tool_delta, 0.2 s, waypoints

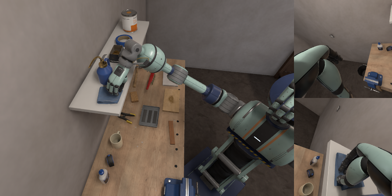R -136 577 526, -17 98 8, -55 -3 -84, 10, tips 15 35 125, 20 59 125, 4 59 126, -12 60 122. L 379 354 280, 0 100 0, 81 0 59, 96, tips 15 12 123, 21 -106 124, 4 -106 125, -13 -107 122. Camera 1144, 0 76 64, 100 0 0

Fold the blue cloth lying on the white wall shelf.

R498504504502500501491t500508499i501493500m500491500r500491500 L501499501
